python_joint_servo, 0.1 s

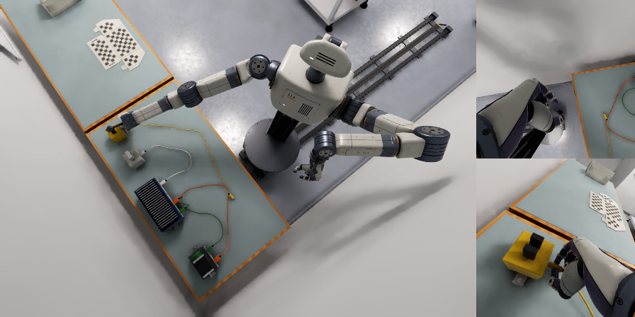R joints 59 47 -29 13 19 -63 93, 519 -779 33, 25 0 -97, -47 -87 -12, 1, tips 17 34 106, 18 56 108, 6 45 63, -10 43 56, -22 42 51. L joints 152 36 -121 122 120 -81 159, 418 126 407, 20 -47 -86, -14 -88 45, 13, tips 15 -27 124, 15 -67 126, 7 -43 74, -10 -40 66, -21 -39 59. Torso joints 771. Base. Camera 730 -51 1450, -24 -7 -97, -45 89 5
right.servo_j([1.031, 0.817, -0.507, 0.220, 0.331, -1.094, 1.627])
right.gripper.move(0.001)
right.move_thumb(0.017, 0.034, 0.106)
right.move_index(0.018, 0.056, 0.108)
right.move_middle(0.006, 0.045, 0.063)
right.move_ring(-0.010, 0.043, 0.056)
right.move_little(-0.022, 0.042, 0.051)
left.servo_j([2.650, 0.628, -2.108, 2.126, 2.092, -1.421, 2.777])
left.gripper.move(0.013)
left.move_thumb(0.015, -0.027, 0.124)
left.move_index(0.015, -0.067, 0.126)
left.move_middle(0.007, -0.043, 0.074)
left.move_ring(-0.010, -0.040, 0.066)
left.move_little(-0.021, -0.039, 0.059)
torso.move(0.771)
base.move(0.000, 0.000, 0.000)

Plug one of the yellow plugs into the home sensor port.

right.servo_j([1.084, 0.791, -0.522, 0.134, 0.312, -1.053, 1.615])
right.gripper.move(0.000)
right.move_thumb(0.019, 0.041, 0.103)
right.move_index(0.020, 0.049, 0.104)
right.move_little(-0.021, 0.042, 0.051)
left.servo_j([2.649, 0.625, -2.107, 2.124, 2.093, -1.421, 2.777])
left.gripper.move(0.012)
left.move_thumb(0.016, -0.027, 0.124)
left.move_index(0.015, -0.066, 0.126)
left.move_middle(0.006, -0.043, 0.073)
